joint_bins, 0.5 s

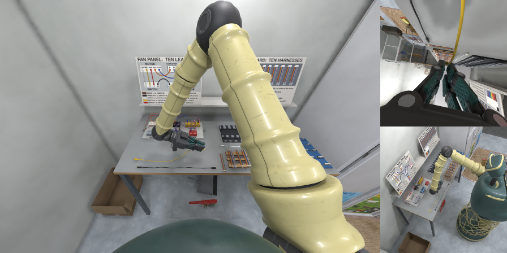R joints 127 2 25 113 -57 -93 4, 555 -224 105, -35 -85 -40, 90 -42 10, 8. Torso joints 581. Base. Head -18 40. Camera 131 -26 639, 73 -24 -64, -31 -95 0

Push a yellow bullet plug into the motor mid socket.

136 137 139 78 155 155 172 0 128 128 128 128 128 128
